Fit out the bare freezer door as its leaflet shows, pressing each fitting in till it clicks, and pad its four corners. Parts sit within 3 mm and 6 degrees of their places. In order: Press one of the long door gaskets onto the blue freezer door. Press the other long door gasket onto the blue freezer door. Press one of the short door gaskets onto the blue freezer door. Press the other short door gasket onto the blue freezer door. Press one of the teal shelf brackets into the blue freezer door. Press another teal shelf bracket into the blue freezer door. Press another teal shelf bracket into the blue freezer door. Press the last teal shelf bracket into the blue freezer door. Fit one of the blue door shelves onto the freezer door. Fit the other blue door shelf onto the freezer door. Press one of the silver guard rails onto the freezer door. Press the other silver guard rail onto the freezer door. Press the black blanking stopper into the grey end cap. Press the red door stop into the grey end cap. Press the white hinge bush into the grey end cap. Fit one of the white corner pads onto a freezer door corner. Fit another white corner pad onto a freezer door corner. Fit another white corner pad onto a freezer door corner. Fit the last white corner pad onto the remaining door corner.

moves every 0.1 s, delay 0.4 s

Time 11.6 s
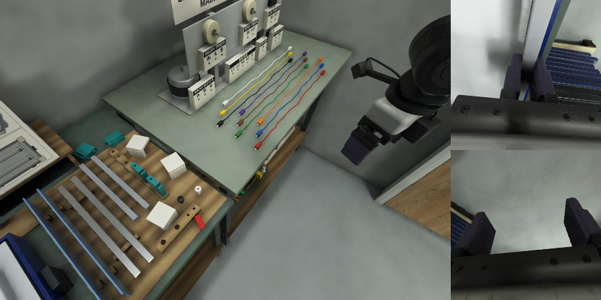C554 R570582312500600500587501549094e643539277 L384629190500600500579500438015e398567110 E471553

L501500499
L504503497
L506506495500500499500
L505506496
L502504499
L500504500
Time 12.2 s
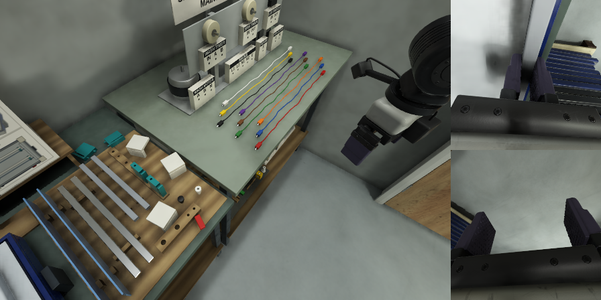C554 R570582312500600500587501549094e643539277 L385632189500600500578500438015e398567110 E471553

L500505500
L500508500
L500510500e498505502
L500508500e499504500
hold
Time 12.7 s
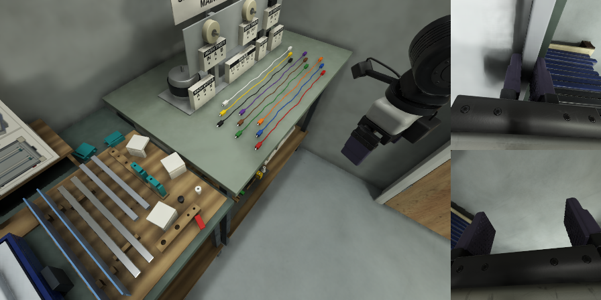C554 R570582312500600500587501549094e643539277 L387635187501600500578499438015e399567109 E471553

hold
L500504500
L500501500
hold
hold
hold
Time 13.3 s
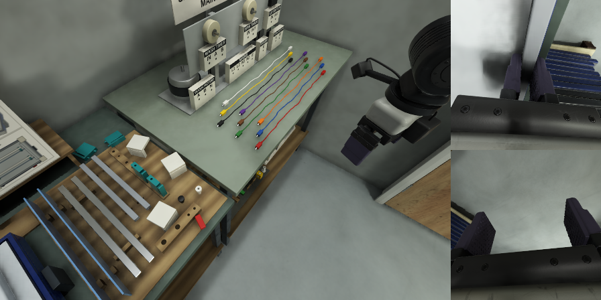C554 R570582312499600500587501549094e643539277 L387637188500600499578500438015e398567109 E471553

L499501500500500500515
L499501500500500500510
hold
hold
hold
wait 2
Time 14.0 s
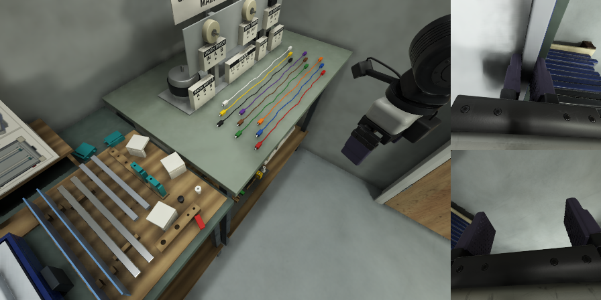C554 R570582312500600500587501549094e643539277 L387636187500600499578500438015e398567109 E471553

hold
L498490501
L495481504500500500519
L487482510
L479487517
L471488524
L465488528
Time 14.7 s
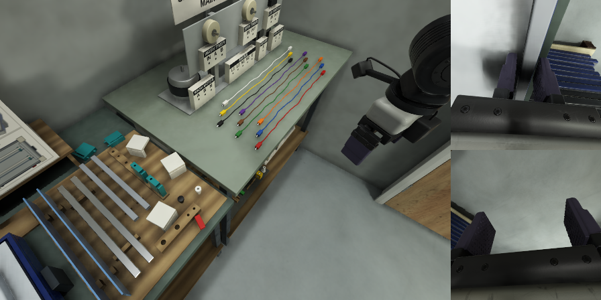C554 R570582312500600500587501549094e643539277 L386635188500600499578500438025e399567109 E471553

L461488530
L458488532
L458488533
L458487534
L458486534
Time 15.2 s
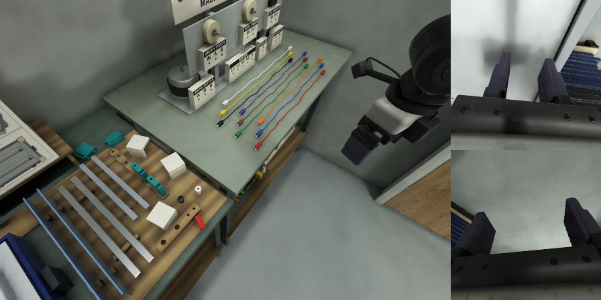C554 R570582312500600500587501549094e643539277 L374627197500600499578499438043e391569118 E471553

L458486534
L458486534
Re500500500 L459486534e485499545
L458486534e487496548
L457486534e490497552
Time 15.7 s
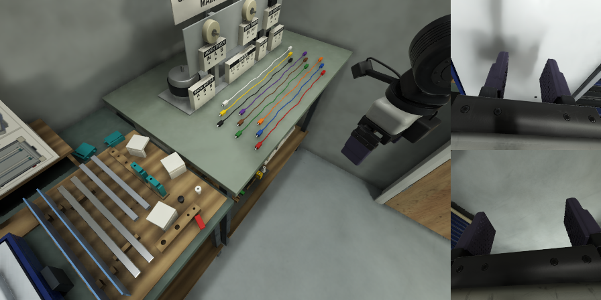C554 R570582312500600500587500549094e643538277 L351620215501600499578499438044e378571137 E471553

L458488533e493497554
L459487532e496494559
L463488529e500492557
L468492525
L476500518
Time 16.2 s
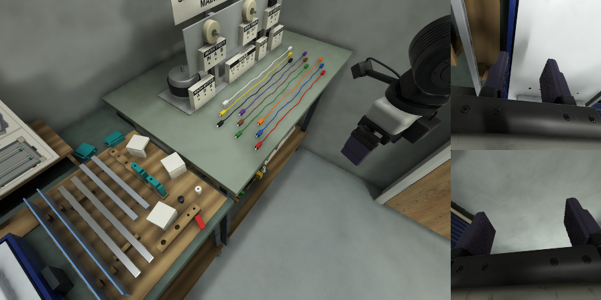C554 R570582312500600500587500549094e643538277 L329613234501600499578499438044e371571163 E471553

L485507511
L492507504
hold
L499500500
hold
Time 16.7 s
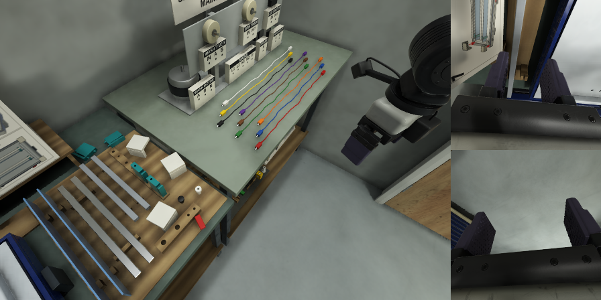C554 R570582312500600500587500549094e643538277 L312608247501600500578499438044e371568192 E471553

L500502500500500500480
L499512500
L499523500
L499530500
L499531499
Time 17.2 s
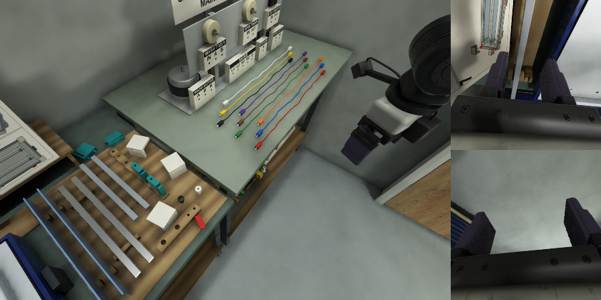C554 R570582312500600500587501549094e643539277 L309610249500600499578499438044e372569196 E471553

L499532500
L499531500
L500527500
L500523500
L499518500
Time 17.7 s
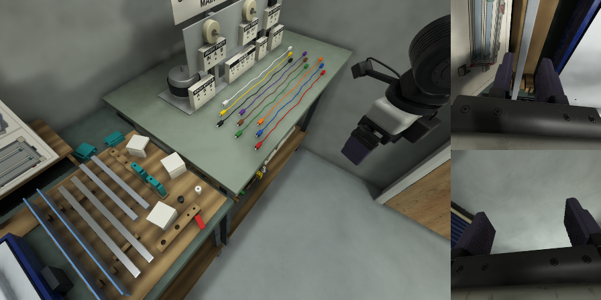C554 R570582312500600500587501549094e643539277 L309621249500600499578499438027e372574197 E471553

L499514500
L499511500
L500509500
L500505500
L500503500
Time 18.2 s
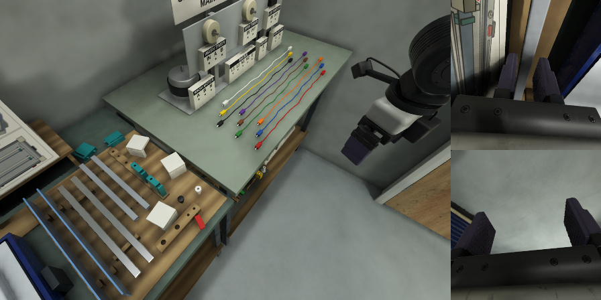C554 R570582312500600500587501549094e643539277 L309635249500600499578499438024e373581199 E471553

hold
L501500501500500500476
hold
hold
L500500500
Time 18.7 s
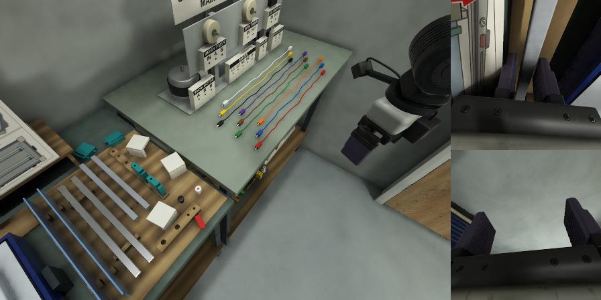C554 R570582312500600500587501549094e643539277 L308639249500600500578500438024e374583200 E471553

hold
hold
L499499500
L499494500
L499487500
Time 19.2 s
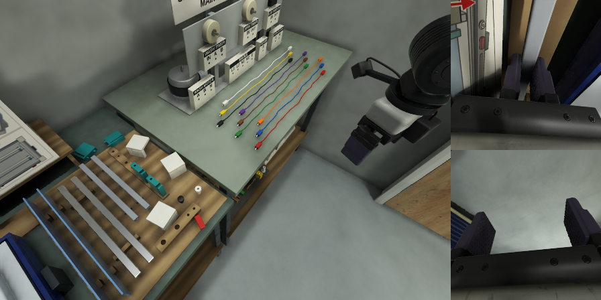C554 R570582312500600500587501549094e643539277 L309639249500600500579500438015e374583200 E471553

L499481500
L499481500
L500488500
hold
hold
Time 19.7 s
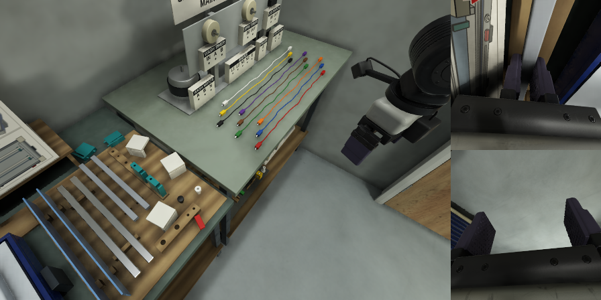C554 R570582312500600500587501549094e643539277 L308636249500600499579500438015e373582200 E471553

L508498493e495495477
L517497486
L524497479
L529496479
L528495481
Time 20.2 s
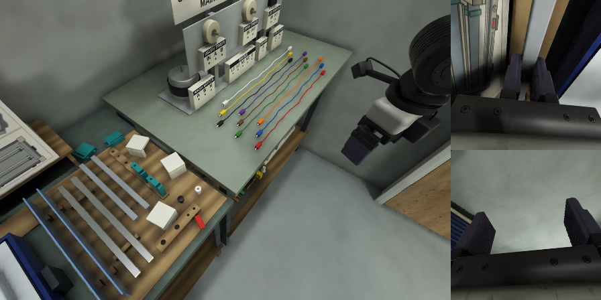C554 R570582312500600500587501549094e643539277 L309631249500600500578500438015e373580198 E471553

L524497484
L516504489
L509510493
L504508497500500500500
hold
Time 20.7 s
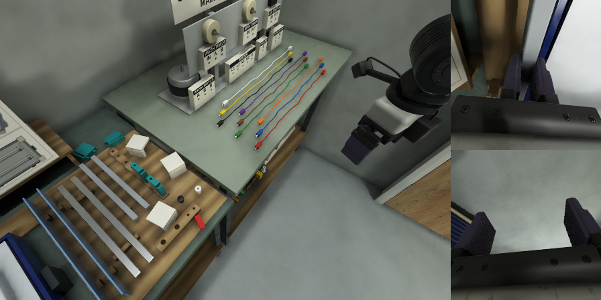C554 R570582312499600500587501549094e643539277 L322629239500600500579500438015e370577174 E471553

hold
hold
hold
L503502498
L505505495
L504505495
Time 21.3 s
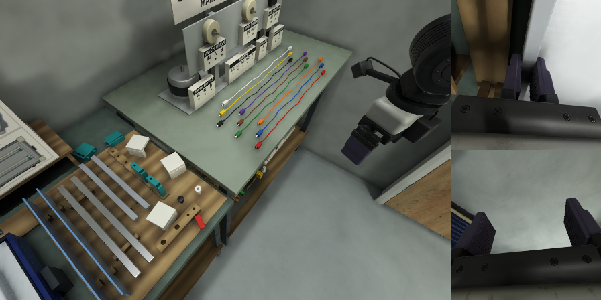C554 R570582312500600500587501549094e643538277 L325632237500600500578500438015e371578168 E471553

L501503498
L500503500
L500505501
L500508500
L500510499
L500508500
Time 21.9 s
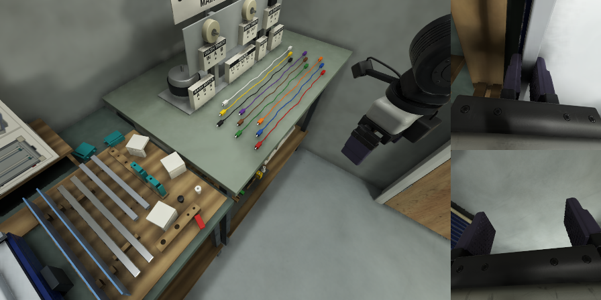C554 R570582312500600500587501549094e643538277 L327634235500600500578500438015e371578166 E471553

hold
hold
L500503501
L499501501500500499500
L499500501
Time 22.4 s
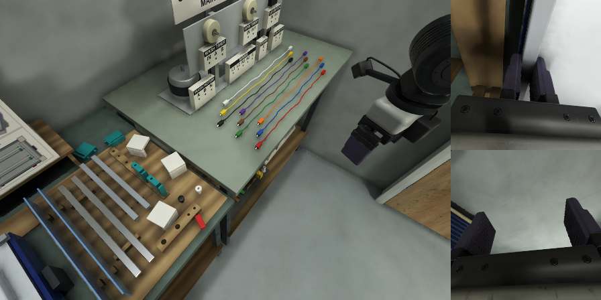C554 R570582312499600500587501549094e643538277 L327637235500600500578500438015e371579166 E471553

hold
hold
L499500502500500500514
L499500501500500500510
hold
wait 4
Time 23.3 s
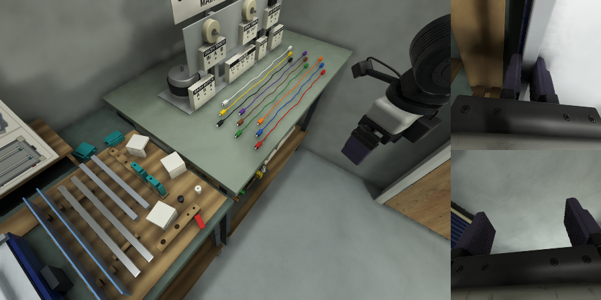C554 R570582312500600500587501549094e643538277 L327636235500600500578499438015e371579167 E471553

hold
hold
E502500
E515499
E541497
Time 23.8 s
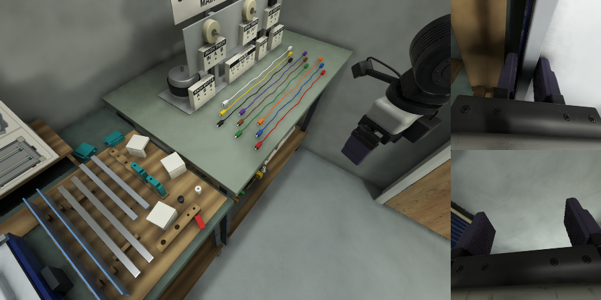C554 R570582312500600500587501549094e643538277 L327636235500600499578499438025e371579167 E471553

E573495
E605493
E630491
E647490
E652489
E647490
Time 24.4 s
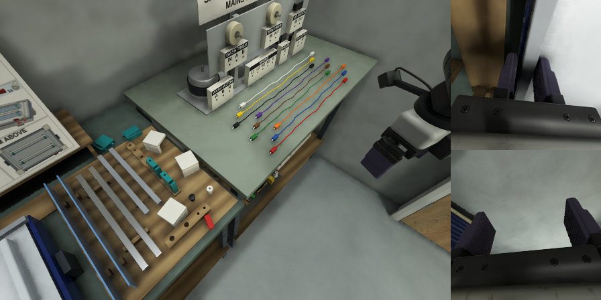C553 R580582302500600500593501536094e648539256 L329637259500600499569499428025e363579185 E479553

E630491
E604493
E569495
hold
hold
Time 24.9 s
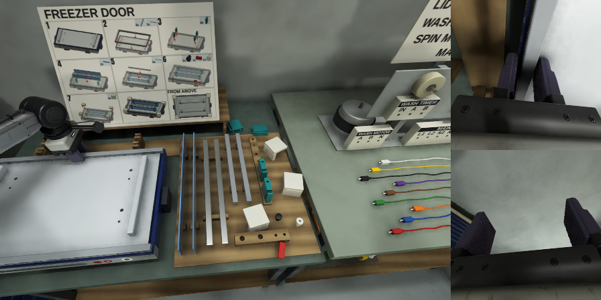C550 R607583228499600500593501463094e626540148 L394638368500600499501499400025e369580290 E522550

hold
hold
hold
hold
hold
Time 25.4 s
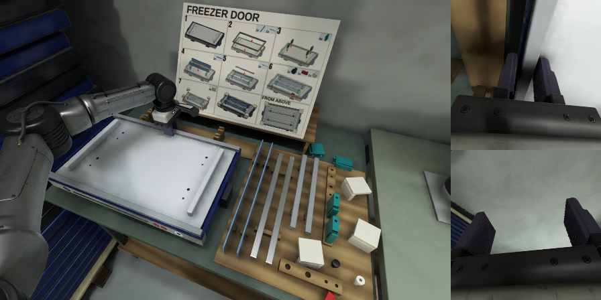C549 R599583189500600500573501432094e587540108 L452638397500600499465499406025e400581334 E543548

L503491499
L506482498500499500519
L510482496500496500500
L513489494500493500500
L520493490500491500500e505495502
L527493486500489500500
L535492483500486500500
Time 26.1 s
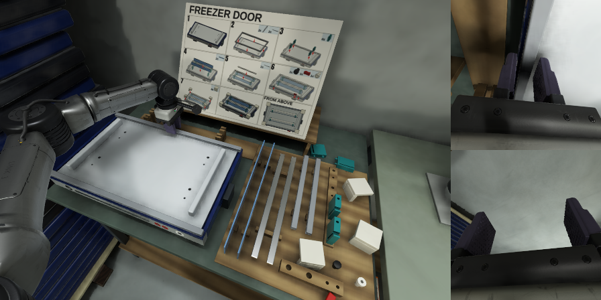C549 R598583188500600500572501431094e586540107 L454634397500600500464500407025e401580335 E544548

L539492481499484500500
L537493482500485500500
L533495484500487500500
L532497484500487500500
L534498484500486500500
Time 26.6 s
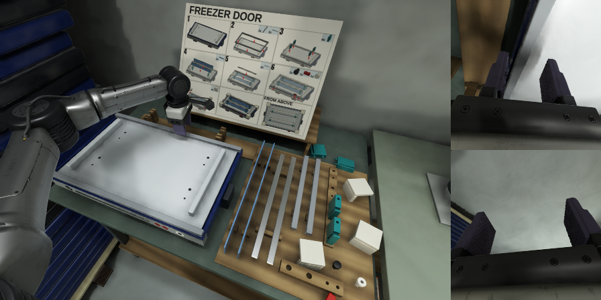C549 R598583188500600500572501431094e586540107 L466630391500600500482500402044e405578337 E544548

L539499482500484500500e524498506
L543499480500482500500
L544500479500482500500
L545501478500482499500
L545500477500481499500
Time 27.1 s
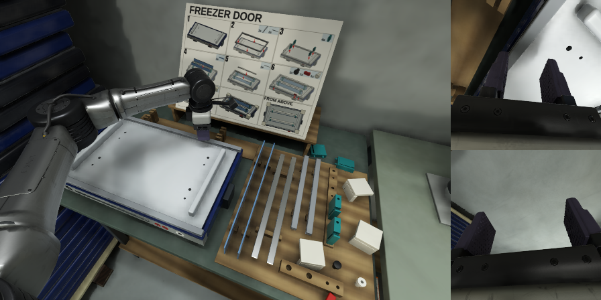C549 R598583188500600500572501431094e586540107 L485627382500600500509500400044e414579340 E544548

L545499477500481500500
L546500478499481500500
L546501479500481500500e541500499
L544502480500482500500e539500497
L540502481500483500500e537500496
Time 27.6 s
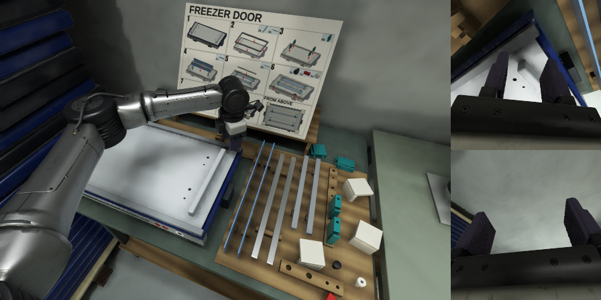C549 R598583188500600500572500431094e586540107 L508627371500600500542500409044e431580342 E544548

L534503483500485500500
L531503485500487499500
L533507484500487499500
L537510482500486500500
L539512481500485500500
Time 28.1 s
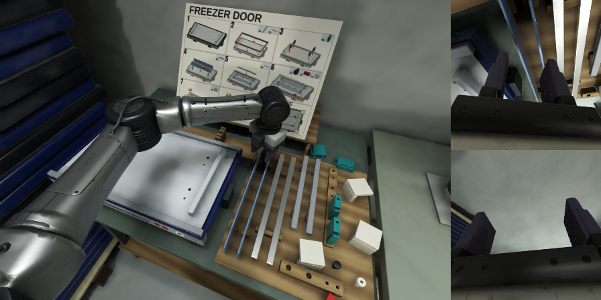C549 R598583188500600500572500431094e586540107 L532627359499600499570500429044e452580341 E544548

L536513482500486500500
L528512486500487500500
L520510490501489500500
L515512494501493500500
L511515495e512503493
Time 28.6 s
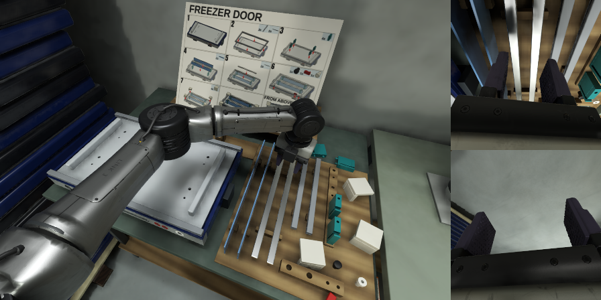C549 R598583188500600500572500431094e586540107 L550631350500600499586500449044e470583336 E544548

L506511497e506502496
hold
hold
hold
hold
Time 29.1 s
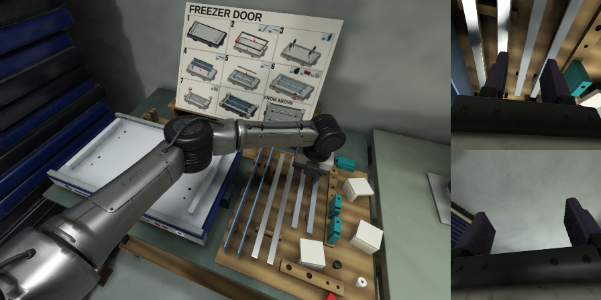C549 R598583188500600500572500431094e586540107 L561638345500600500593500464044e482586331 E544548

hold
L500510499500500500486
L500519498
L500522497
L501519498
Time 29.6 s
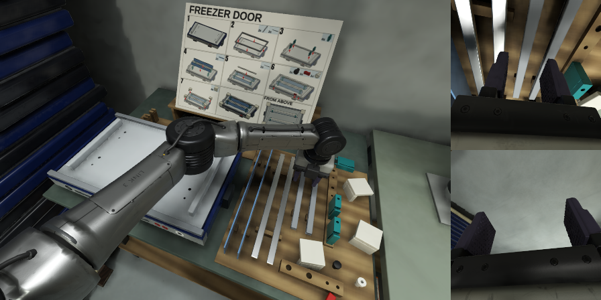C549 R598583188500600500572501431094e586540107 L562639344500600500593500464044e482587331 E544548

L501515500
L500511500500500499500
L499509500
L499508500
L500505500
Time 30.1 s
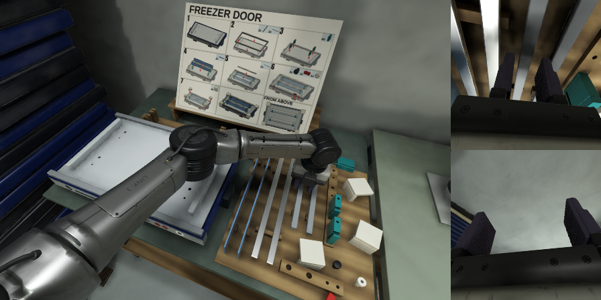C549 R598583188500600500572501431094e586540107 L562647343500600500593500464030e483591329 E544548

hold
hold
L500500500500500500470
hold
hold
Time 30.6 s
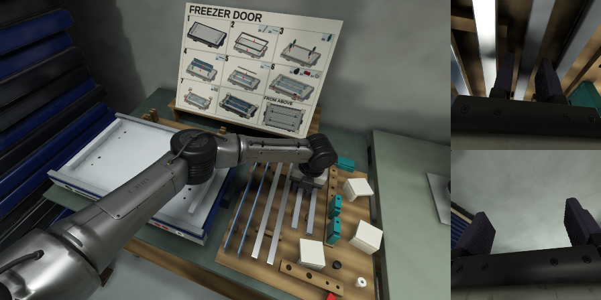C549 R598583188500600500572501431094e586540107 L562652343501600500593499464030e482594329 E544548

hold
hold
hold
L500499500
L500496500
L500492500
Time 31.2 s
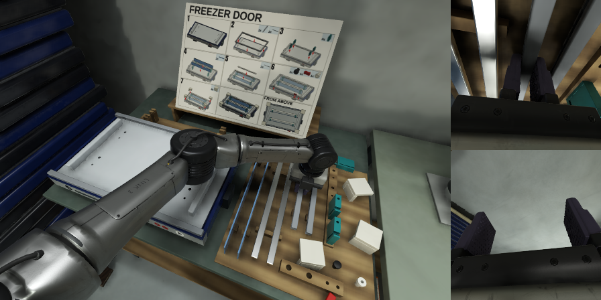C549 R598583188500600500572501431094e586540107 L562652344501600500593499464015e483594329 E544548

L500489500
L501489501
L500493501
L500497500
hold
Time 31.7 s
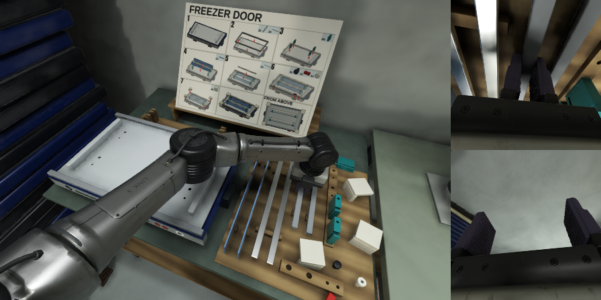C549 R598583188500600500572501431094e586540107 L562650343501600500593499464015e482593329 E544548

hold
L489493499
L476487498e474491515
L465481499
L459478499
L455476498
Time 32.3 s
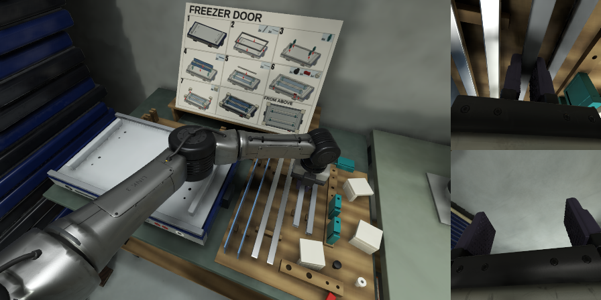C549 R598583188500600500572501431094e586540107 L562648344501600500593499464015e482592329 E544548

L453476497
L451476497
L450477498
L450479499e450485506
L449480500e450485503
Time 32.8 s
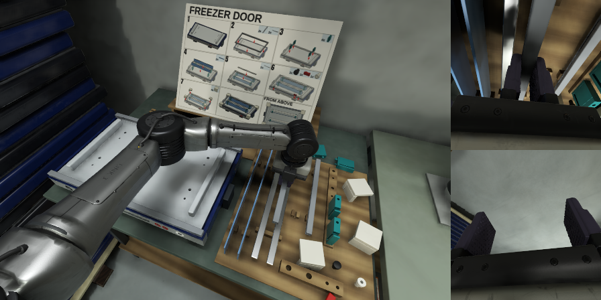C549 R598584188500600501572501431094e586541107 L544638343501600500593499464015e462587338 E544548

L448482502500500500500
L447485503
L446489504
L446492505501500501500
L446495507
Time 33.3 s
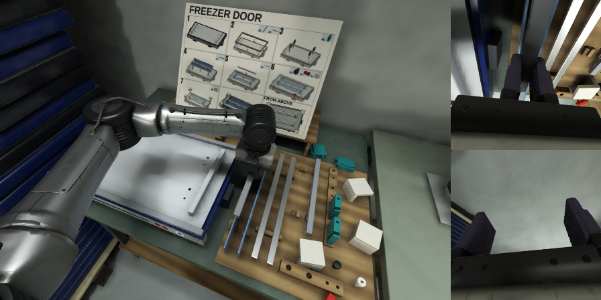C549 R598583188500600501572501431094e586540107 L520627342501600500593499464015e436580343 E544548

L447498508
L447500510
L447500511
L446500512
L447500513
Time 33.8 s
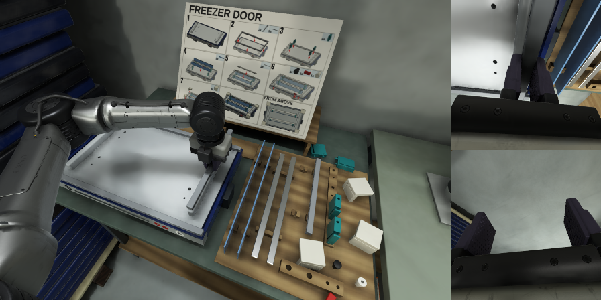C549 R598583188500600501572501431094e586540107 L489620344501600502593500464015e407577338 E544548

L448500513501500500500
L448500514
L448500515
L448500516500500500500
L449500517
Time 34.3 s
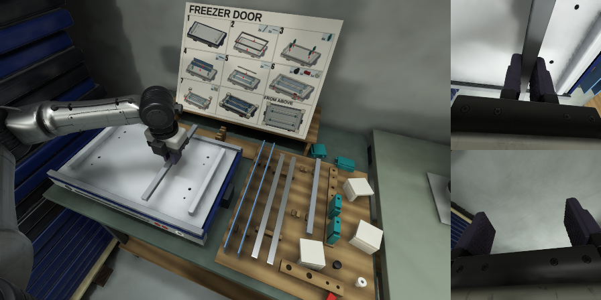C549 R598583188500600501572501431094e586540107 L460620350501600501593500464015e382574325 E544548

L449501519501500500500
L449503521e483497479
L450504522e487500483
L451504523
L452505524
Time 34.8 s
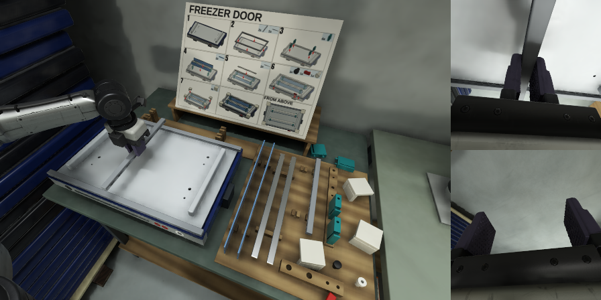C549 R598583188500600500572501431094e586540107 L432620359501600502593499463015e366570310 E544548

L452506525501500500500
L454506526
L456505526
L460505525
L467505521
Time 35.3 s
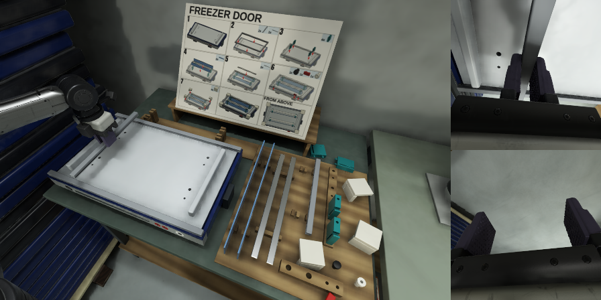C549 R598584188500600500572501431094e586540107 L408623369502600502593499463015e359570301 E544548

L474507516
L481510511
L488512508
L495509504e501505502
hold
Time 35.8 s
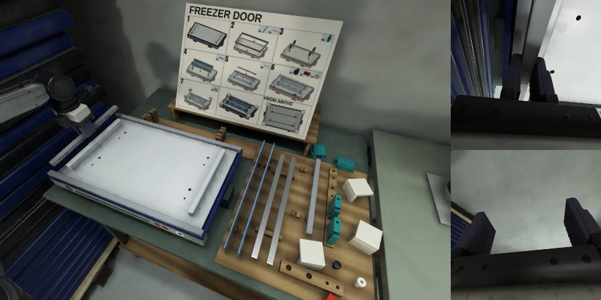C549 R598584188500600500572501431094e586540107 L384626383502600503593499463015e361570303 E544548

hold
hold
L502502499
L505504497
L506505496501499500500
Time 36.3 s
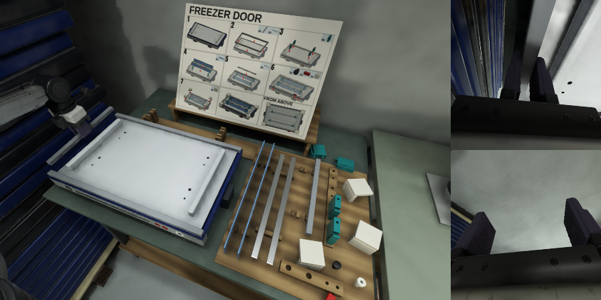C549 R598583188500600500572501431094e586540107 L377631387502600503593500463015e362571305 E544548

L505505497
L503506498
L501506499
L500504498
L499502496
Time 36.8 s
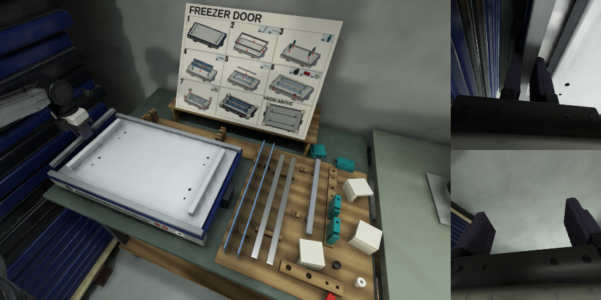C549 R598584188500600500572501431094e586540107 L379632386502600504593500464015e362571305 E544548

L499501497498500500500
L499502499497500501500
L500503500497500501500
L500504500497500501500
L500505501
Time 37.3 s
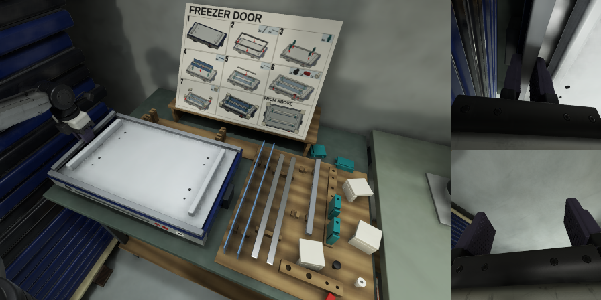C549 R598584188500600500572501431094e586540107 L379635384502600504593500464015e361571304 E544548

L501506501
L501508501
L501509501
L501507500
L501506501
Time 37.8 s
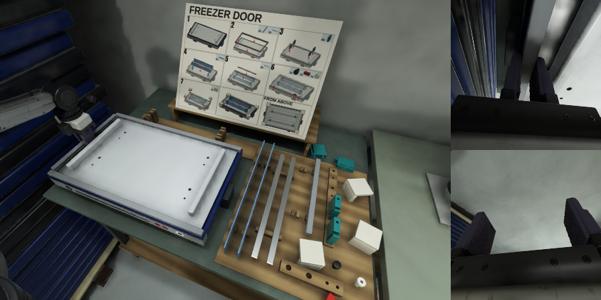C549 R598584188500600500572501431094e586540107 L379637385500600499593500464015e363571306 E544548

L501506501500500501500
hold
hold
L501503500500500500500
L501501500500499499500
hold
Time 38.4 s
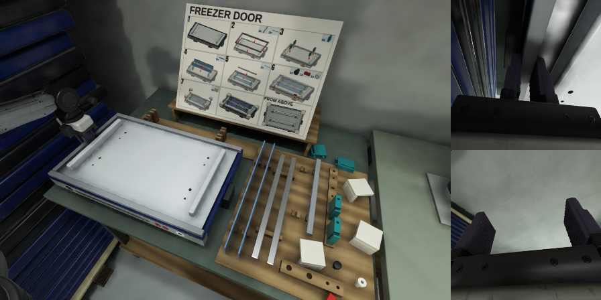C549 R598584188500600500572501431094e586540107 L379638385501600500593499464015e363571307 E544548

hold
hold
L501501500500499499515
L501501500500499499510
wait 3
L500500500500500500500
hold
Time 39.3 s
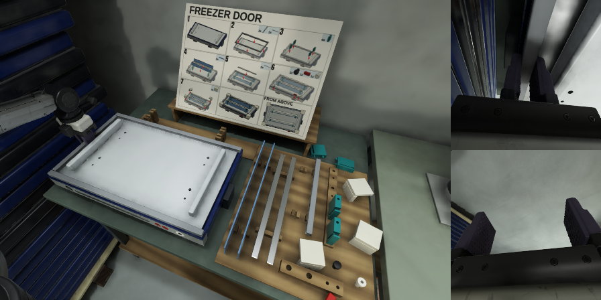C549 R598584188500600500572501431094e586540107 L379638385501600500593499464015e363571306 E544548

hold
L501489499
L503478499500500500519
L507474498
L513473497
L520469496
